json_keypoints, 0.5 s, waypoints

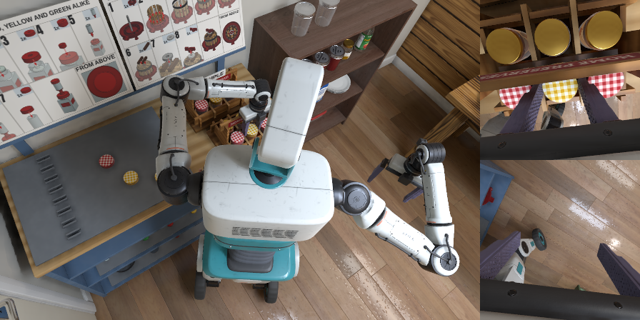R 190 -484 1007, 0 0 -100, -50 -86 0, 128. L 460 13 923, 4 3 -100, 57 -82 0, 57. Base. Camera -311 116 2054, 48 -5 -88, 4 -100 8
{"right": {"points": [189.9, -484.0, 1127.4, 227.4, -419.8, 1007.7, 152.9, -547.7, 1007.2]}, "left": {"points": [454.8, 9.7, 1042.8, 481.9, -18.6, 923.0, 438.1, 44.9, 922.9]}, "base": [0.0, 0.0, 0.000]}

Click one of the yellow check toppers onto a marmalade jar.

{"right": {"points": [190.1, -484.2, 1127.3, 227.5, -419.9, 1007.6, 153.0, -547.8, 1007.1]}, "left": {"points": [448.9, 6.4, 1068.4, 480.1, -27.0, 948.2, 427.8, 48.8, 948.9]}}
